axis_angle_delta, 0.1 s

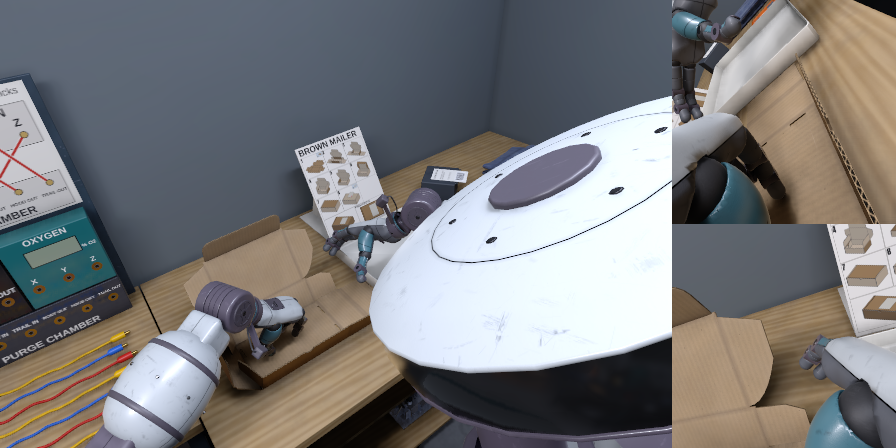R 713 -216 105, -3 77 -63, 95 -17 -25, 119, tips 22 -45 130, 29 160 131, 5 160 132. L 671 -17 24, 22 4 -98, -17 99 0, 32, tips 21 -22 153, 21 -94 155, 9 -54 92. Base. Camera 16 202 808, 70 -42 -57, -56 -82 -9

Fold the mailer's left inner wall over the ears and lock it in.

right position: 0.3 1.1 -0.8; rotation: 0.11 0.99 0.09 0.2; thumb: 0.0 0.0 0.0; index: 0.0 0.0 0.0; middle: 0.0 0.1 -0.1
left position: 0.1 0.1 -2.1; rotation: -0.37 0.91 0.21 0.8; gripper: 2.9; thumb: 0.9 -0.4 0.1; index: 0.0 -0.1 0.1; middle: -0.1 0.0 0.0
